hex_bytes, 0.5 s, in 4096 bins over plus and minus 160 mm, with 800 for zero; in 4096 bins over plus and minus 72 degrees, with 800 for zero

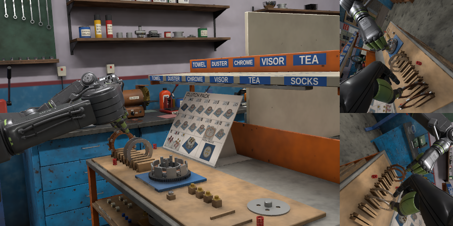R -181 234 1296, 45 86 23, -50 3 86, 4, tips 15 33 125, 16 60 126, 6 44 75, -10 40 66, -21 39 59. L -247 239 1459, 32 93 18, -49 0 87, 2, tips 15 -35 124, 16 -60 126, 6 -44 75, -10 -41 66, -21 -39 59. Base. Camera 398, -1 14 99, 100 5 0

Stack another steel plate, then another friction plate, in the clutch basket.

7F58509587ED816823F6480080080080080080080080080080080080080080080080480385A8068017F8FA2800800800800800800800800800800800800800800800800800800
